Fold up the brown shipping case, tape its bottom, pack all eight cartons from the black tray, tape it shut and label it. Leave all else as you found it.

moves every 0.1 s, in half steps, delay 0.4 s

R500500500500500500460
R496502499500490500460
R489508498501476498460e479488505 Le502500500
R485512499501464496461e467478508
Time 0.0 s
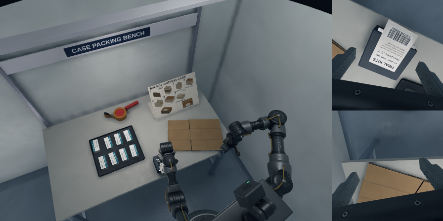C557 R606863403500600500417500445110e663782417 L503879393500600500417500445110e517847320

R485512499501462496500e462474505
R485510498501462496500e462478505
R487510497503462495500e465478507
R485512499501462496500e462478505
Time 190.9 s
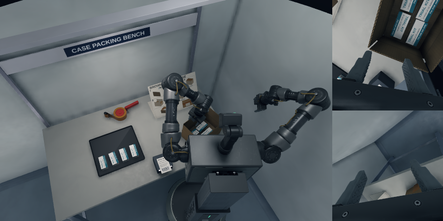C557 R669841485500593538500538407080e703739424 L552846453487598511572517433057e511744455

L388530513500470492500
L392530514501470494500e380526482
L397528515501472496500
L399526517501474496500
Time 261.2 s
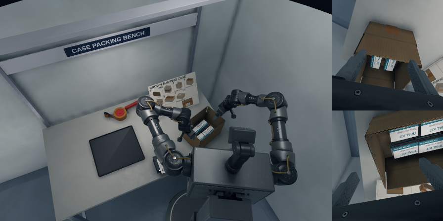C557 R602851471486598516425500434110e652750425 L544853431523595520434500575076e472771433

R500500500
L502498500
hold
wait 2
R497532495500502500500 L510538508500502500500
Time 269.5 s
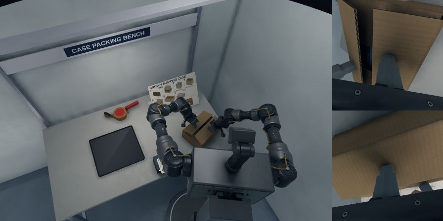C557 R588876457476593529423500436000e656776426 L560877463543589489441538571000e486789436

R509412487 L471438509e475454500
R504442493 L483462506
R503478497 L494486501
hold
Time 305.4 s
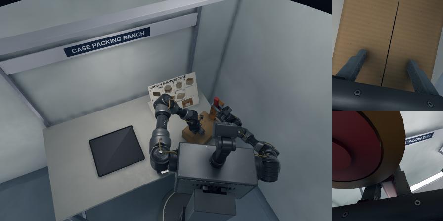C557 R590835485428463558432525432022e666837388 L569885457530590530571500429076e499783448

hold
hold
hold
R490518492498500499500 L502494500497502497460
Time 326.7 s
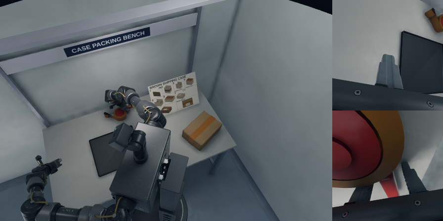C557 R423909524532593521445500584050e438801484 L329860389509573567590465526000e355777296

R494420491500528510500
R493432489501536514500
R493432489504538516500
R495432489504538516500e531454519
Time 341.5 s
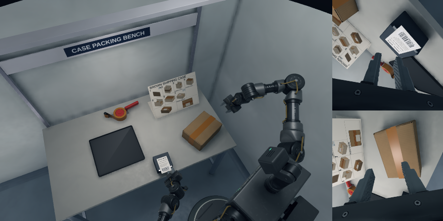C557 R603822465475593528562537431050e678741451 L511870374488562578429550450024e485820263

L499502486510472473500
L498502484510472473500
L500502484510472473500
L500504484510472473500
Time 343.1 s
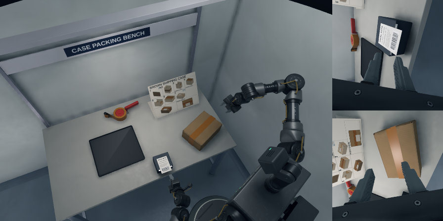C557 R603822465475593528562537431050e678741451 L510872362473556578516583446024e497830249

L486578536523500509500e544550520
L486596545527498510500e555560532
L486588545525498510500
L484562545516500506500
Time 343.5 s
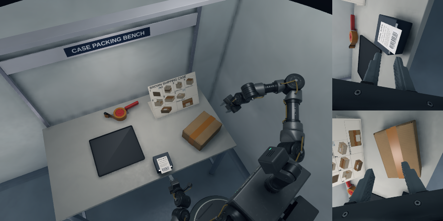C557 R603822465475593528562537431050e678741451 L510875363472553580518585450024e499832249

L486536543507500502500
L485514539
L489506531
L489500530
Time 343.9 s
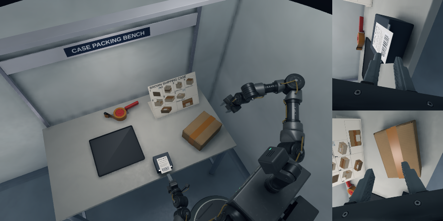C557 R603822465475593528562537431050e678741451 L507892372469538587513592464024e508843257

L490500527
L494500518
hold
hold
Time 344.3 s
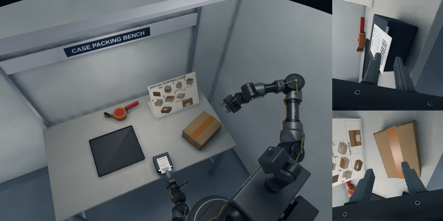C557 R603822465475593528562537431050e678741451 L504894380468537587513593465024e509845263

L500498500500500500476
hold
hold
hold
hold
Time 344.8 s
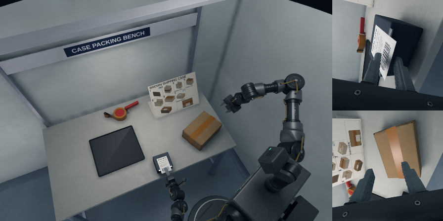C557 R603822465475593528562537431050e678741451 L503894382468537587513593465024e509845265

hold
hold
hold
hold
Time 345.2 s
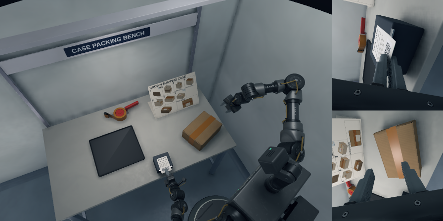C557 R603822465475593528562537431050e678741451 L503893382468536588512593466002e509845265

hold
R495508512496498499460 L503506487
R493518522492498500460 L507492478e485488481
R492522527488498501460 L513478468
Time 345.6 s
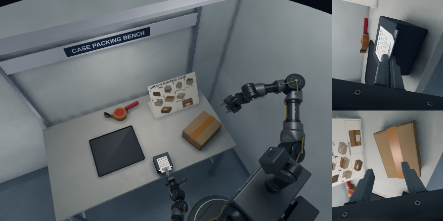C557 R603822465475593528562537431050e678741451 L503892383468534588512594468001e509845265

R495518522488498501460 L513462468495500497500
R495514520490496500470 L514452464493500498500
R495518520489496498500 L514446464491500498500
R493518522489498498500 L522446474491500498500
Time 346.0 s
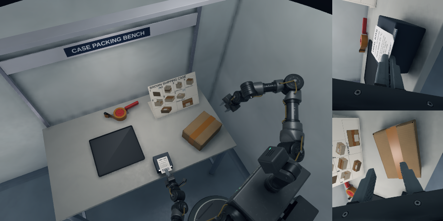C557 R602825469475594522563533430030e678744451 L504890379468537587513593466000e507843262

R493518522490498500500 L531448492491504498500e484486496
R496518524490498500500 L549456525491516498500e475484525
R496520526490498500500 L565464556491530498500e468482553
R495520528492498500500 L575474578492534500500e471486575
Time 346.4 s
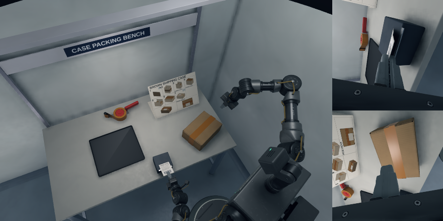C557 R601828473475596515565528429000e677745452 L507881373469541586514591461000e505840256

R495518528492498500500 L575480587492534500500e473486591
R496518524490498500500 L576482591492536500500
R495520520488498501500 L574482591494536499500
R496520517490498500500 L573480589494536499500
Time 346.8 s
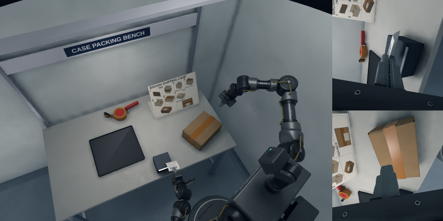C557 R600832478475596507566522428000e673748453 L520872382483547586507588453000e499836264

R499522515490498500500 L575478587494536499500e495472613
R504524507490496500500 L575478589496536499500e501468615
R509528502487498499500 L575482589498534499500e513468612
R513528495489498498500 L576482591497534497500
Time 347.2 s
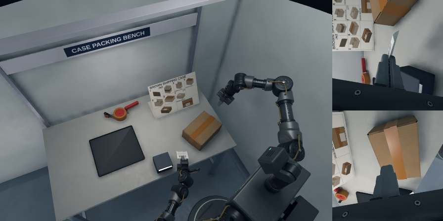C557 R599836482475597500567517428000e669750454 L534868398502551586496586449000e496834280

R516530490490498500500 L575482589498534499500
R516528488490498500500 L575480587500532498500
R516528490490498500500 L574480585500532498500e546462604
R516526490490496500500 L574478583501534498500e550452605
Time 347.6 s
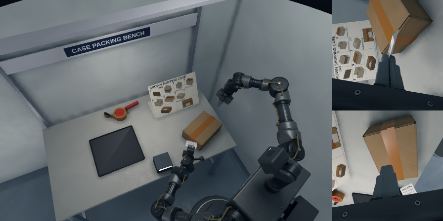C557 R600842484475596490569510428000e665754455 L551864419525553581483585450000e498827309

R516526490489498498500 L572476583503536497500e558446603
R514526490489498498500 L574474585503538497500
R514524490490498500500 L569474578503534497500
R511516493492498500500 L545484549502520500500
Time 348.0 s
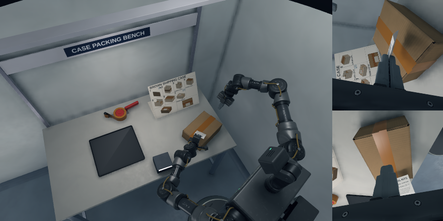C557 R603848482475595483570506429000e666758456 L566860438545552573473585455000e508820331

hold
hold
hold
hold
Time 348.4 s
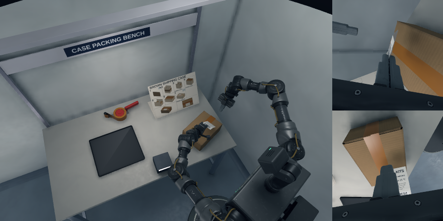C557 R606853480476594476571501429000e665760456 L579855452560550562466587464000e520810347

L500500500500500500500
L502500501
R502502501
R502500500
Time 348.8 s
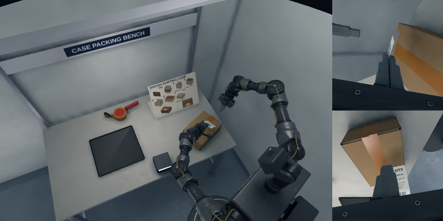C557 R606852480476594476571500430000e664761456 L579855452561550562465587464000e523808350

hold
hold
hold
hold
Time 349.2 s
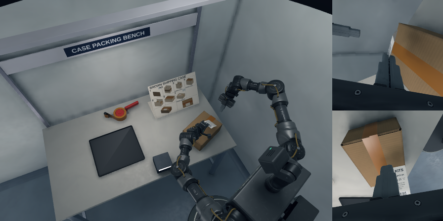C557 R606853480476594476571500430000e664761456 L580855453561550562465587464000e523809350

R492514492 L505522505
R483528481 L509546510
R480536478 L511556510
R481534480 L508554508
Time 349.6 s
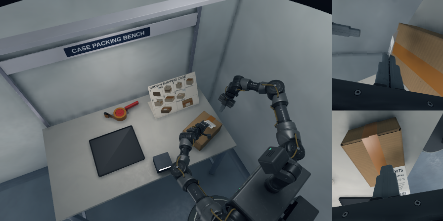C557 R607853480476594476571500430000e665761456 L580855453561550562465587464000e523809350

R480534478 L504550501
R477532475 L499546494
R475530475 L490542486
R475530473e484514500 L486540485
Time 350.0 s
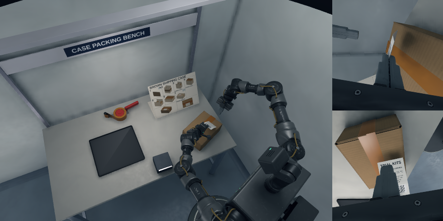C557 R603858477476594475571500430000e663764456 L581864454561550561465587464000e529810351

R473530476 L485538487
R475530475 L489536488
R475530475 L491536490
R478526477 L492532492
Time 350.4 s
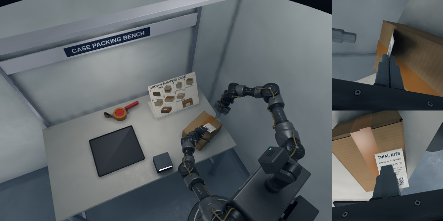C557 R598866471476594476571500430000e660769456 L580874453561550562465587464000e534815351

R486516483 L497522495
hold
R500500498
hold
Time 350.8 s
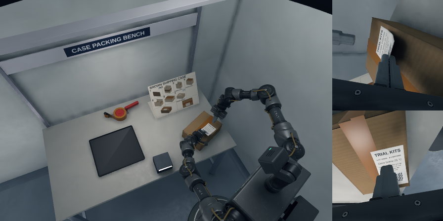C557 R593872466476594475571500430000e656773456 L578882451561550562465587465000e537817351

hold
hold
hold
R498498499
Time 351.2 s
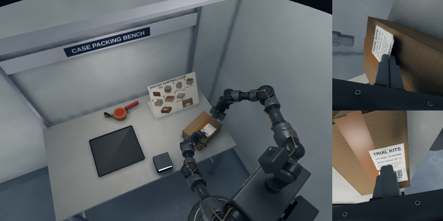C557 R592873465476594476571500430000e656773456 L578883450561550562465587464000e538817351

hold
hold
hold
R489530488
R478558479
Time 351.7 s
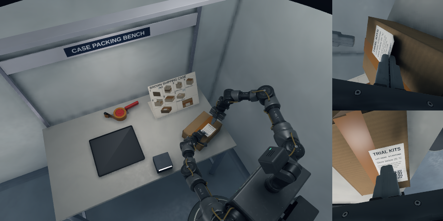C557 R592873465476594476571500430000e656773456 L578883450561550562465587464000e538817351

R481560480
R492540494
R500528498
R504524499
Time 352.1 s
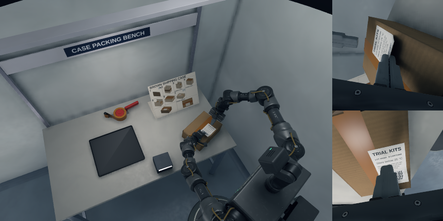C557 R590879463476594475571499430000e653777456 L578883450561550562465587464000e538817351

R502516500
L500500500500500500514
L500500500500500500509
hold
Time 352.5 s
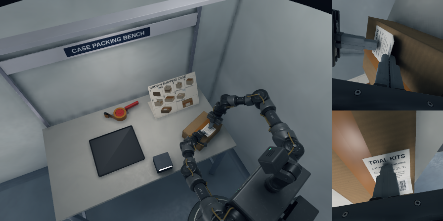C557 R589885462476594475571500430000e650782455 L578883450561550562465586464000e538817351

hold
L498500499
L489496490
L480492484
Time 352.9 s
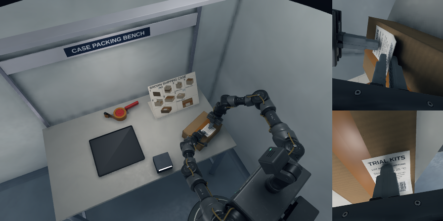C557 R589885462476594475571500430000e650782455 L578883450561550562465586464008e539817351

L474490480
R502508500 L476486477500502500522e444504473
R502488500 L475482475497502503500e440496474
R499468496 L473476476493500506500
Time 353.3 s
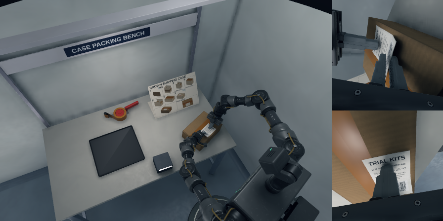C557 R589885462476594476571500430000e650782455 L576882448560550562465586464008e533818348

R478468479e495476503 L473472474491500506500
R461488460e479490497 L474470471492500508500
R465508467 L474470469492500508500
R484522485 L470472470492500508500
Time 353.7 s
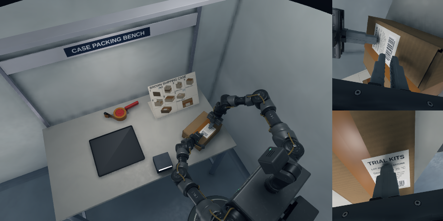C557 R589883462476594476571500430000e652780455 L571878444559553560463585462025e521818343

R498528500 L469474473492502508500
R505528503 L473474474492502508530
R502518501 L474472471491500506500
R502508500 L472472472493500506500
